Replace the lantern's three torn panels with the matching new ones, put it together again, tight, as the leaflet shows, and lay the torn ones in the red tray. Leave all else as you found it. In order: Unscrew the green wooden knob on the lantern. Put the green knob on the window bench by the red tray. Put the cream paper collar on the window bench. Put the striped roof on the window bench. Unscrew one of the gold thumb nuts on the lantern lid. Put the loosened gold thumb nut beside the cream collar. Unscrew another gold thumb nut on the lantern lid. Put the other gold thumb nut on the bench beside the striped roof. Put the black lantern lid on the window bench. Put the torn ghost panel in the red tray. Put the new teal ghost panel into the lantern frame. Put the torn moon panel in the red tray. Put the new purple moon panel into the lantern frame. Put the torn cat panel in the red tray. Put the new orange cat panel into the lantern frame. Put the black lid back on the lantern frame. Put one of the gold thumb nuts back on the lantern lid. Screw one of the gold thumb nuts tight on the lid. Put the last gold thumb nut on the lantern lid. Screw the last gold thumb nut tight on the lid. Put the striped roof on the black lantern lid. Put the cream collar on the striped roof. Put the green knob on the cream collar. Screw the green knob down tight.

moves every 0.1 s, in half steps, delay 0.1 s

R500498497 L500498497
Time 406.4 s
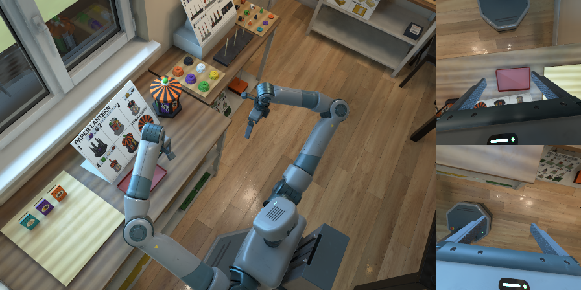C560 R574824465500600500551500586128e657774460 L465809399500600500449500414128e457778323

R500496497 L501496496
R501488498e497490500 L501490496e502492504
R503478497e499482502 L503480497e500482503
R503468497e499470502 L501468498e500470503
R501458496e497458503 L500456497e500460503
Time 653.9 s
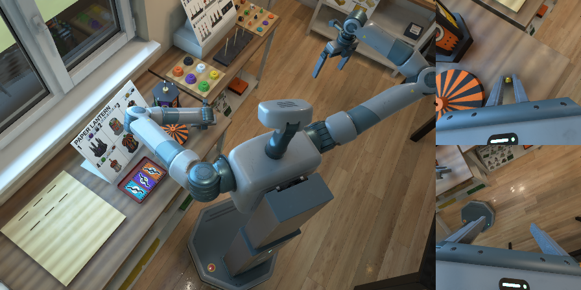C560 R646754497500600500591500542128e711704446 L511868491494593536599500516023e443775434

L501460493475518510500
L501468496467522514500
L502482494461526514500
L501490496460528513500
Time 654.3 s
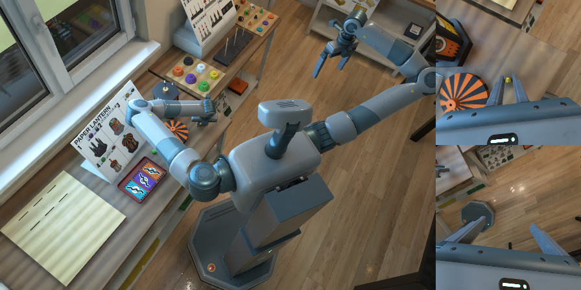C560 R646754497500600500591500542128e711704446 L511863491491597524600508506023e445768438

L501496493460528513500
L501500493458530512500
L501502493460530510500
L501502493459530507500
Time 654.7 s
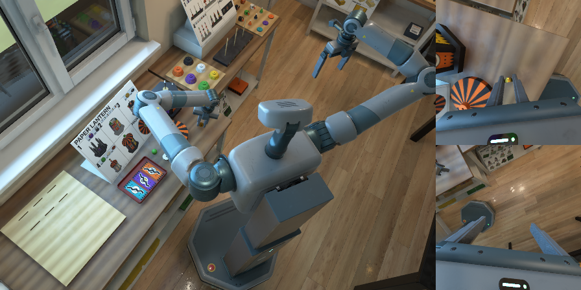C560 R646754497500600500591500542128e711704446 L511863490486599504598514487023e453763445

L501502493458528506500
L501502493458528503500
L501502493458528503500
L502502494459528502500
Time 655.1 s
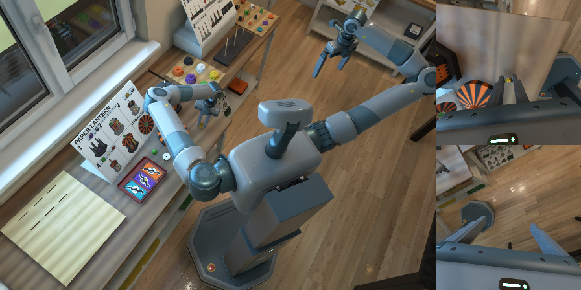C560 R646754497500600500591500542128e711704446 L511864489482597483594512469023e462763450

L501502496459526502500
L501504496462524499500
L501508496470518498500
L501512496480514499500
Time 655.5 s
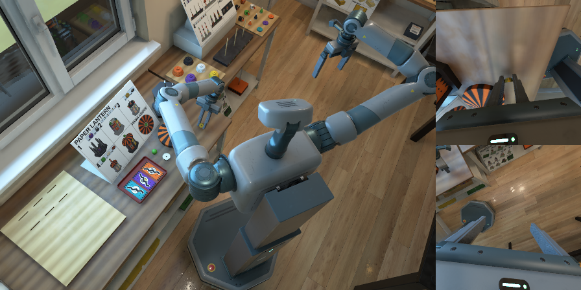C560 R646754497500600500591500542128e711704446 L511864489477591464588504454023e473767455

L498514496
L498516496494504500515
L497510497497502500503
L498506499500500500500
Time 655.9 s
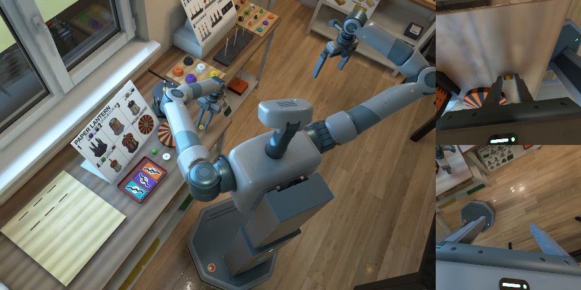C560 R646754497500600500591500542128e711704446 L511867489476588459586500449039e478771456

hold
L498500499500500500520
L500498497500500500500
L500498497
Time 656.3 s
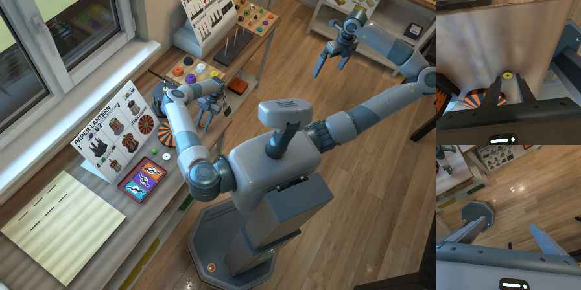C560 R646754497500600500591500542128e711704446 L511868489476588459586500449047e479771456

hold
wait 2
L500476497505500497500
L500458497511500493497
L498456499520500488507
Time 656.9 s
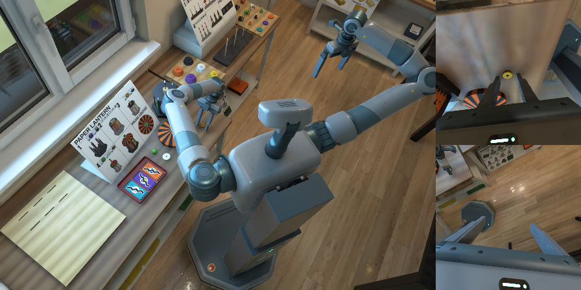C560 R646754497500600500591500542128e711704446 L511867489476588459586500449046e479771456

L498472499531500482500
L500490500538500477500
L502500501541500474497
L504502501539500476500
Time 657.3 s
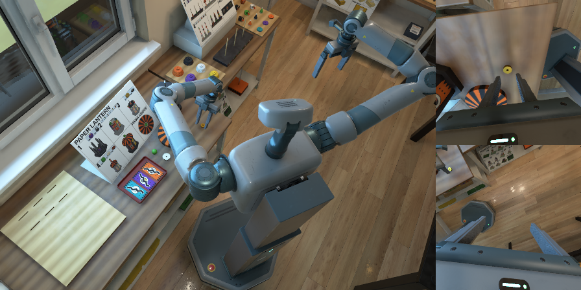C560 R646754497500600500591500542128e711704446 L511862489483595473586501449043e466765452

L503502500538498477500
L503502500530498481500e437498460
L501500498523500485500
L501500498513500490500
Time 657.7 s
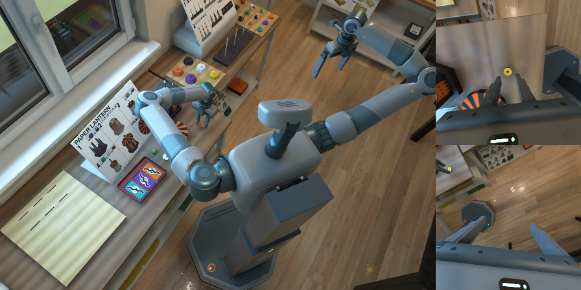C560 R646754497500600500591500542128e711704446 L512863489496600494586501449040e452764444

hold
hold
hold
hold
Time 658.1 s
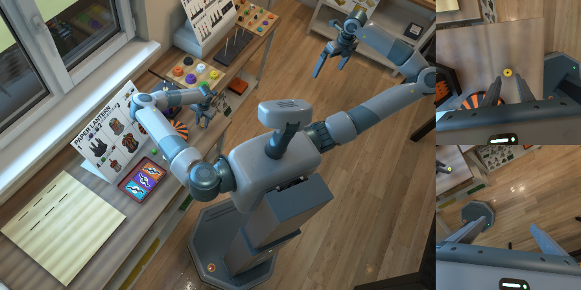C560 R646754497500600500591500542128e711705446 L512863490500600499586500449040e449764442

L503492505500490500500
L510490513500480500500
L510496516500476500500
L510506513500480500500
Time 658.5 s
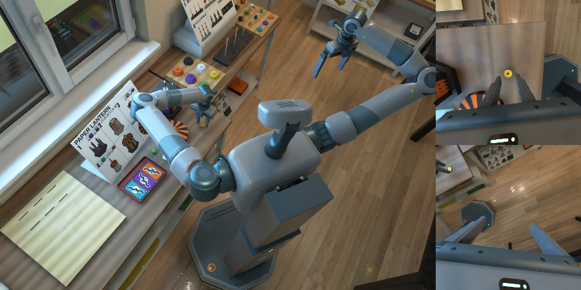C560 R646754497500600500591500542128e711704446 L513862491500600499589500455040e450764442

L505510507500486500500
hold
hold
hold
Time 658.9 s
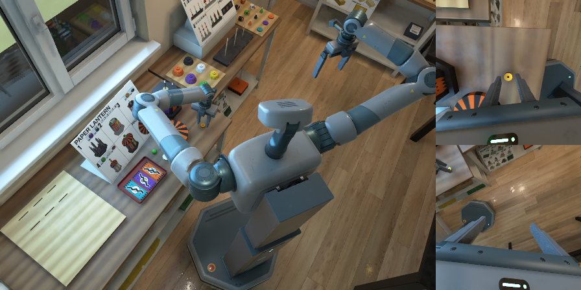C560 R646754497500600500591500542128e711704446 L514864492500600499592500462040e451765443

hold
L500512500
L500524500
L498528499
L497522497
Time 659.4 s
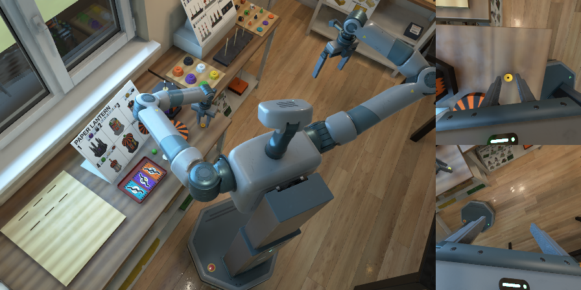C560 R646754497500600500591500542128e711704446 L514865493500600499593500462040e452766444

L497512497
hold
hold
hold
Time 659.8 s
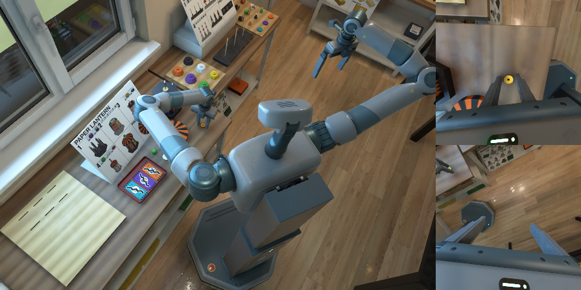C560 R646754497500600500591500542128e711704446 L514868493500600499592500462040e452768443

L500498497503500500460
hold
hold
L500498497500500500500
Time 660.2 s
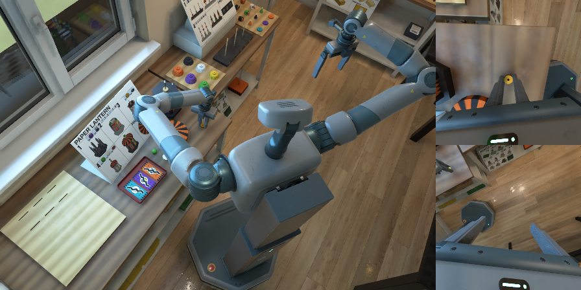C560 R646754497500600500591500542128e711704446 L514868493500600500592500462024e452768443

hold
hold
hold
L498466499
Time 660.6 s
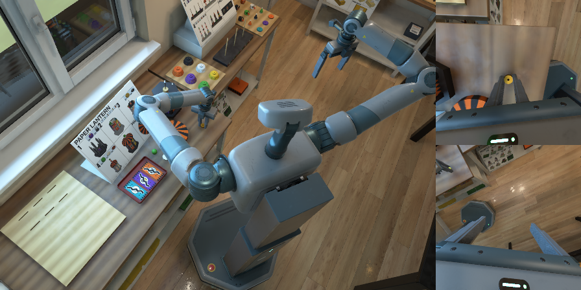C560 R646754497500600500591500542128e711704446 L514868493500600500592500462023e452768443

L496432499500496500500
L483398501500486500500
L471382504500476500500
L455380506500464500500e463426482
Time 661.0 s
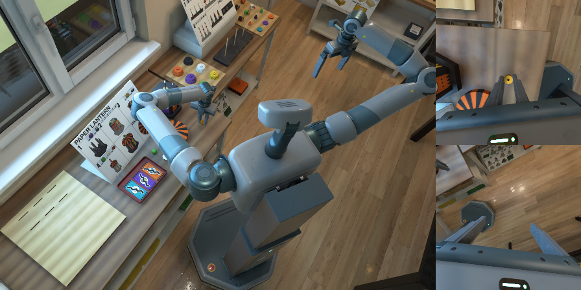C560 R646754497500600500591500542128e711704446 L512858493500600500594500466023e450763443

L445382509500458500500e464428480
Re496498505 L441386510498454499500e464428477
L437390512498452499500
L430398514500450500500
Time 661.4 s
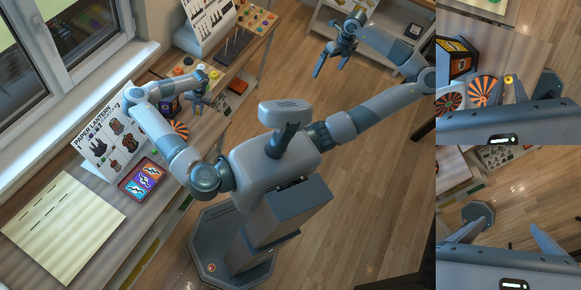C560 R646754497500600500591500542128e711704446 L504840495500600500599500488023e444752439

L422412518500450500500
L408432519500450500500
L397448520499452502500
L387464522500452500500
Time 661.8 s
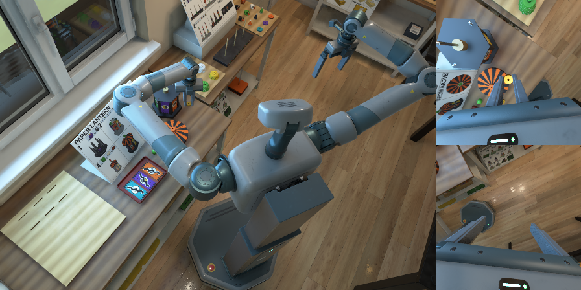C560 R646754497500600500591500542128e711705446 L491826498501600500599500516023e438743434

L380474524500452500500
L377484524500452500500
L378490522502452501500
L391494520500458503500
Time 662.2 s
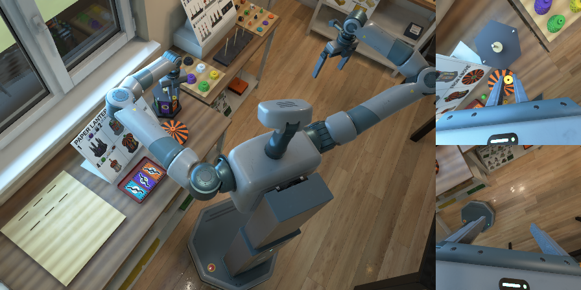C560 R646754497500600500591500542128e711705446 L472822502501600499591499542023e432741429

L408496516500464503500
L433500511502474501500
L454504505502482501500
L472510502
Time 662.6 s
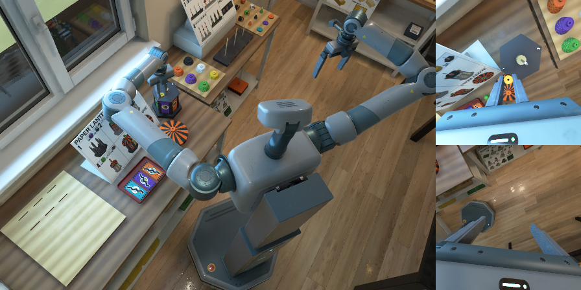C560 R646754497500600500591500542128e711705446 L458822505501600500581500559023e430742426

L482512500500494500500
L488510498
L494506498
hold
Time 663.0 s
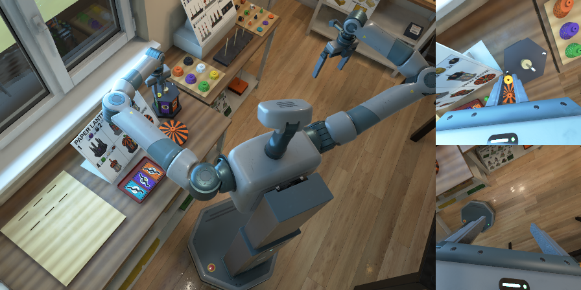C560 R646754497500600500591500542128e711705446 L455824506500600500579500561023e429743425

hold
hold
L493506502
L489512507
L489520507
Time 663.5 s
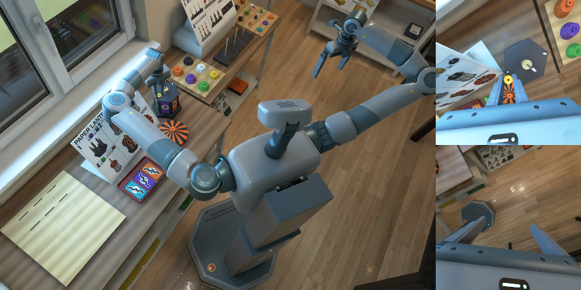C560 R646754497500600500591500542128e711705446 L455824506500600500579500562023e429743425

L493522505
L499520502
L501516498
L501514498
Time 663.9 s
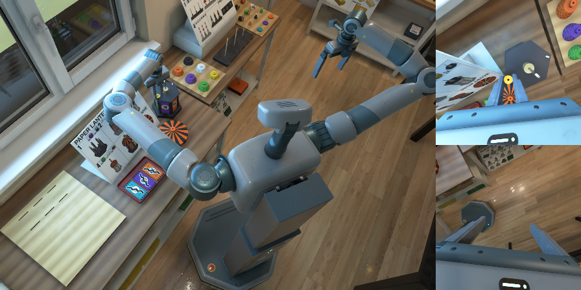C560 R646754497500600500591500542128e711705446 L454828507500600499579500562023e430746426

L500514497
hold
hold
hold
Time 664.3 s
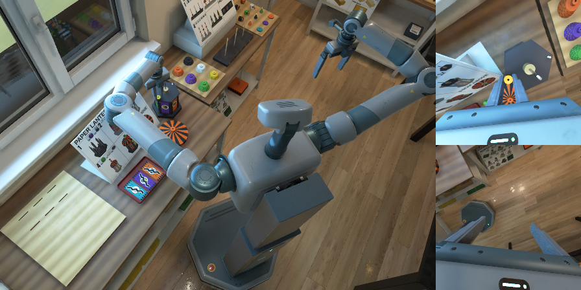C560 R646754497500600500591500542128e711705446 L454830507500600500579500562023e430747427

hold
L498504496
L498508496
hold
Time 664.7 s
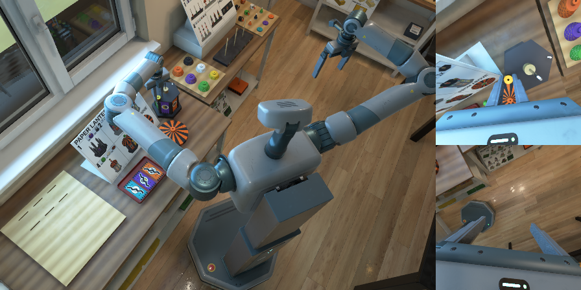C560 R646754497500600500591500542128e711705446 L454831507500600500579500562023e430747426

L498506496500508500500
L500506494500544500500e503498505
L501506496500586500500
L501506496500620500500
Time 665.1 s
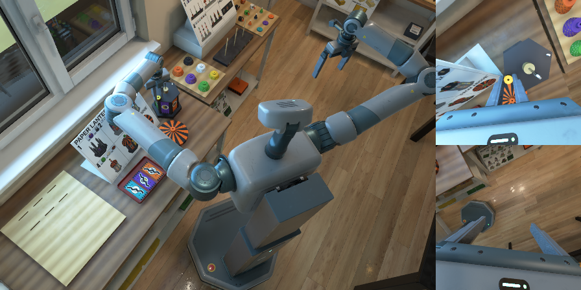C560 R646754497500600500591500542128e711705446 L454831507500600500585500552023e430747427

L501506496500634500500
L501504496500640500500
L501504496500642500500
L501504496500644500500
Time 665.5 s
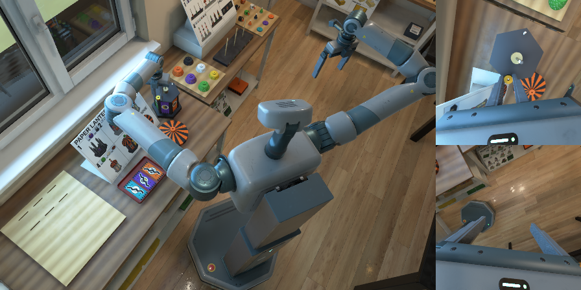C560 R646754497500600500591500542128e711705446 L454831507500600500598500482023e430747427

L501506496500644500500
L501504496500642500500
L501504496500642500500
L501504496500642500500e503502503
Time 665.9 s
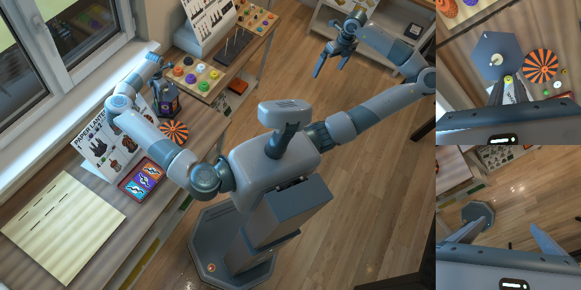C560 R646754497500600500591500542128e711705446 L454831507500600500557500418023e430748427

L501504496500644500500
L501504496500644500500
L501504496500644500500
L501504496500642500500
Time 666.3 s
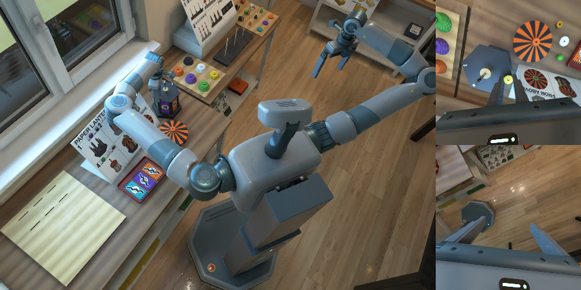C560 R646754497500600500591500542128e711705446 L454831507500600500481500402023e430748427

L501504496500642500500
L501504496500642500500
L501504496500644500500
L501504496500644500500
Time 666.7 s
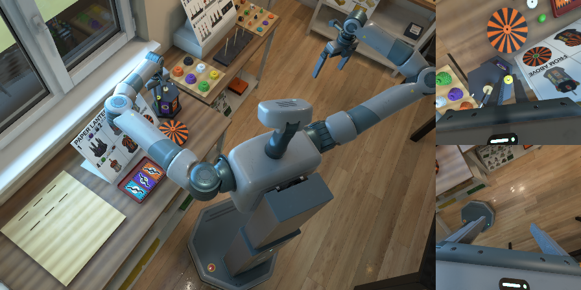C560 R646754497500600500591500542128e711705446 L454831507500600500417500444023e430749426

L501504496500636500500
L501504496498600499500
hold
hold
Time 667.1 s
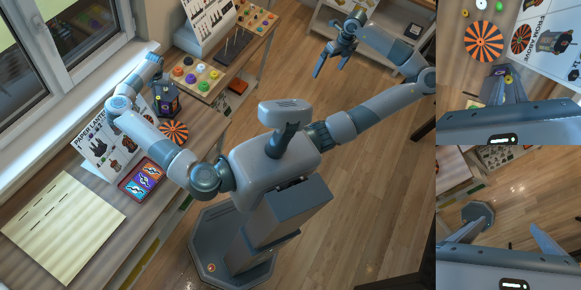C560 R646754497500600500591500542128e711705446 L454831508500600500400500508023e430750426

L501504496500508500500
hold
hold
hold
L501504496500500500515
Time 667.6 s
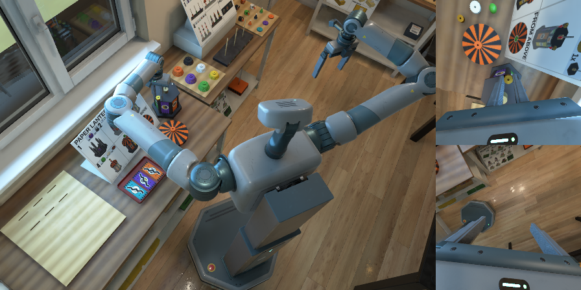C560 R646754497500600500591500542128e711705446 L454831508500600500401500514023e430750426

L501504496500500500511
hold
hold
L498498499500476500500e506492508
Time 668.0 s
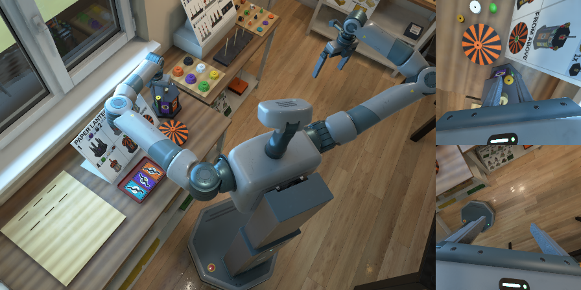C560 R646754497500600500591500542128e711705446 L454832507500600500401500514034e430750426

L497498497500432500500
L498498499500390500500
L498498499500364500500
L498498499500354500500
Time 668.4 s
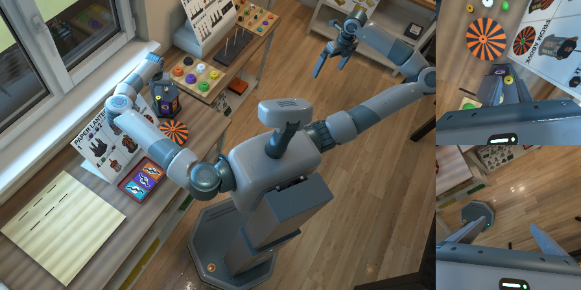C560 R646754497500600500591500542128e711705446 L454832507500600500401500485034e431749427

L500498497500350500500
L500498497501350498500
L500498497501350498500
L498498496500350500500e502494501
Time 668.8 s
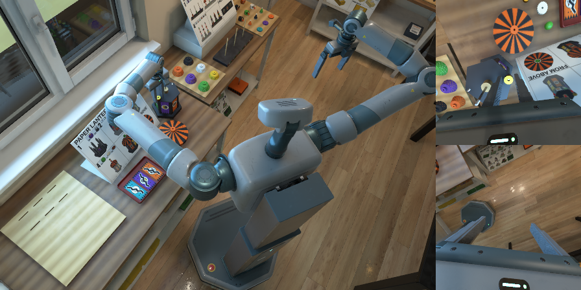C560 R646754497500600500591500542128e711705446 L454832507500600500443500418034e431749427

L498498496500350500500
L500496497500350500500
L500494497500350500500
L500496497500350500500
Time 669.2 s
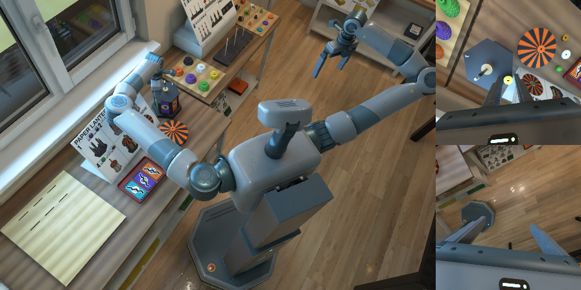C560 R646754497500600500591500542128e711705446 L454832507500600500523500403034e431749427

L500498497500350500500
L500500497500350500500
L500500497500350500500e503494505
L500500497502350501500
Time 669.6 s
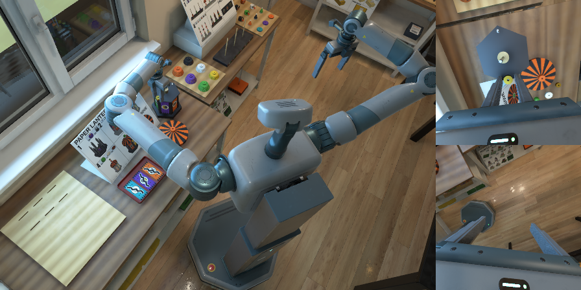C560 R646754497500600500591500542128e711705446 L454832507500600499588500452034e431748427

L500498497502350501500
L500496497500350500500
L498496496500350500500
L497496497500350500500
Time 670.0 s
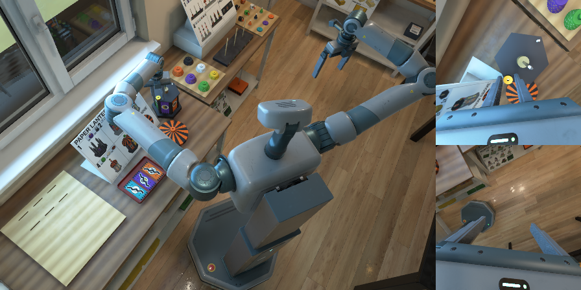C560 R646754497500600500591500542128e711705446 L454832507500600500594500533034e430747427

L500498497500350500500
L500498497500350500500
L500496497500350500500e505492504
L500496497500350500500
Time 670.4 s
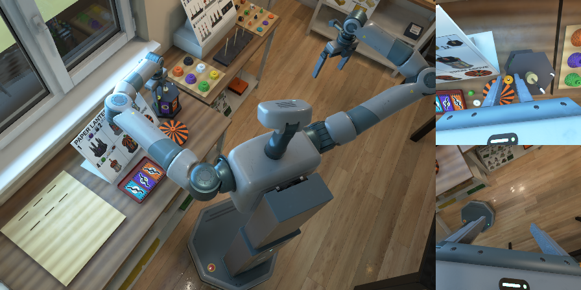C560 R646754497500600500591500542128e711705446 L454832507500600500539500592034e431747427

L500496500500350500500
L500498497500374500500
L500500497500418500500
hold
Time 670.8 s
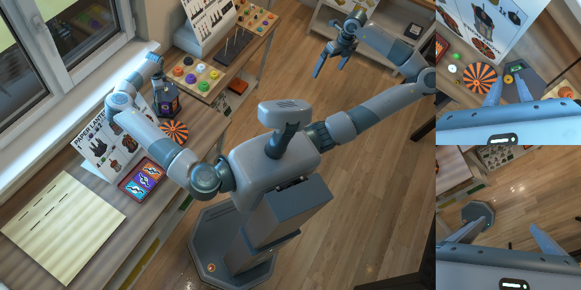C560 R646754497500600500591500542128e711705446 L454831508500600500460500592034e431745427

hold
hold
hold
L498498499500500500466
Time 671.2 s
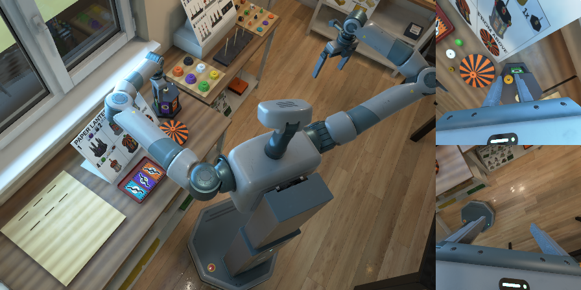C560 R646754497500600500591500542128e711705446 L454831508500600500445500583034e431745427

hold
hold
hold
L500498497500524500500
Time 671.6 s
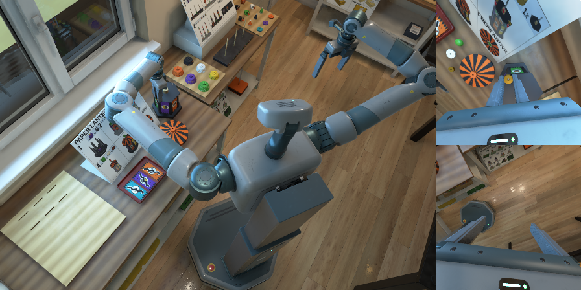C560 R646754497500600500591500542128e711705446 L454831508500600500445500583024e431745427

L500498497500564500500
L500498497500604500500
L500498497500626500500
L500498497500636500500
